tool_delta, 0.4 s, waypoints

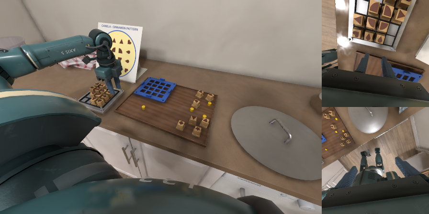R 288 -15 70, 0 100 0, 80 0 -60, 110. L -211 351 481, -1 100 1, 35 -1 94, 36. Base. Head 37 44. Camera 1346, 0 70 72, 100 0 0

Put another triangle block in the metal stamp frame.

R500500500 L355496501501499499500
